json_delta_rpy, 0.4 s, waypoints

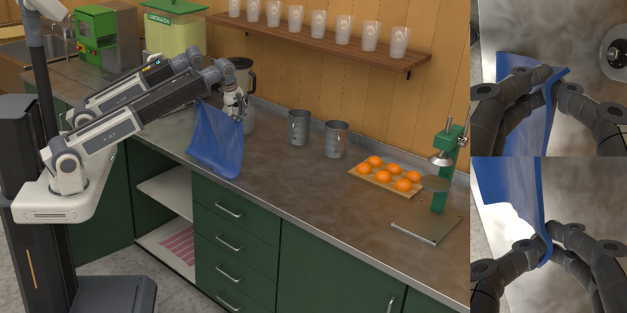R 696 146 1167, 25 18 -95, 68 66 30, 0, tips 0 -7 146, 12 4 148, -12 4 147. L 508 343 1167, 0 34 -94, 70 68 24, 0, tips 0 6 146, 12 -5 147, -12 -5 147. Camera 628 -1809 2073, 2 87 -49, 100 -2 1

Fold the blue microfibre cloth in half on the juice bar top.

{"right": {"position": {"x": -37.5, "y": -36.8, "z": 51.4}, "rotation": {"roll": -3.0, "pitch": 6.0, "yaw": 0.5}, "thumb": {"thumb_x": 0.0, "thumb_y": 24.5, "thumb_z": -14.0}, "index": {"index_x": 0.0, "index_y": -21.0, "index_z": -11.4}, "middle": {"middle_x": 0.0, "middle_y": -18.9, "middle_z": -10.3}}, "left": {"position": {"x": -37.6, "y": -38.3, "z": 51.6}, "rotation": {"roll": 6.0, "pitch": -8.9, "yaw": -1.5}, "thumb": {"thumb_x": 0.0, "thumb_y": -24.2, "thumb_z": -14.0}, "index": {"index_x": 0.0, "index_y": 18.8, "index_z": -10.1}, "middle": {"middle_x": 0.0, "middle_y": 18.2, "middle_z": -9.5}}}
